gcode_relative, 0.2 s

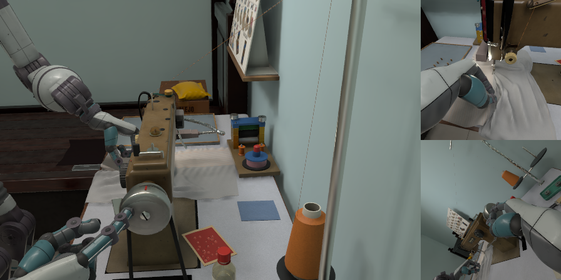R 516 -465 160, -2 100 6, 100 2 0, 0, tips 44 96 117, 44 142 147, 7 50 81. L 480 5 18, 17 -47 -87, -87 -49 9, 0, tips 23 -46 153, 25 -65 153, 9 -54 91. Base. Camera 750 -984 547, -3 91 -41, 100 2 -2

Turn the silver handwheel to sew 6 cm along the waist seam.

T1 G91 G1 X17.1 Y2.4 Z-27.5 A0.0 B0.0 C0.0 S0.5
T1 M100 (index) 0.4 -1.7 -0.4
M100 (base) -0.1 0.1 -0.1
